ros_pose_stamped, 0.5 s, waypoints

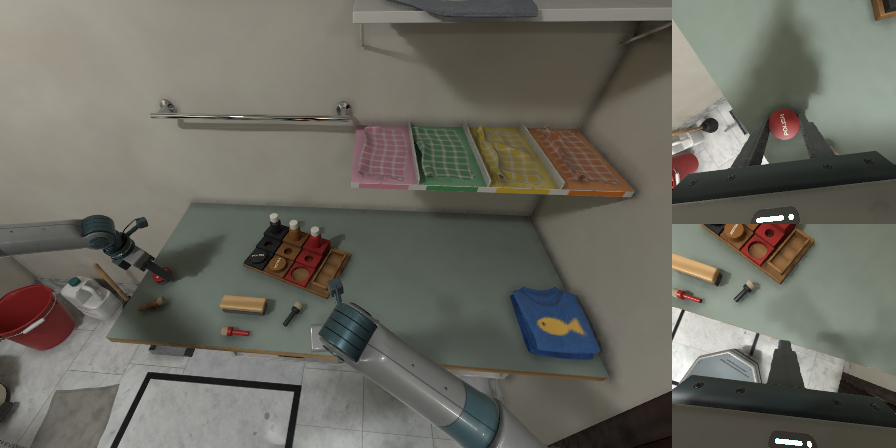R 487 -190 148, 34 16 -93, 42 -91 0, 0. L 550 462 29, 24 -4 -97, -17 -98 0, 54. Base. Camera 194 -301 834, 66 26 -71, 35 -94 -3
right_pose: {position: {x: 0.4867, y: -0.1898, z: 0.1478}, orientation: {x: -0.959, y: -0.209, z: -0.185, w: 0.042}}
right_gripper: {position: 0.0000}
left_pose: {position: {x: 0.5500, y: 0.4616, z: 0.0290}, orientation: {x: 0.988, y: -0.087, z: 0.124, w: 0.011}}
left_gripper: {position: 0.0540}
base: {forward: 0.0000, left: 0.0000, turn_left: 0.000}

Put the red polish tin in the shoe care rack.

right_pose: {position: {x: 0.4867, y: -0.1899, z: 0.1477}, orientation: {x: -0.959, y: -0.209, z: -0.185, w: 0.043}}
left_pose: {position: {x: 0.5512, y: 0.4557, z: 0.0544}, orientation: {x: 0.989, y: -0.086, z: 0.123, w: 0.012}}
left_gripper: {position: 0.0440}
base: {forward: -0.0001, left: 0.0000, turn_left: 0.000}
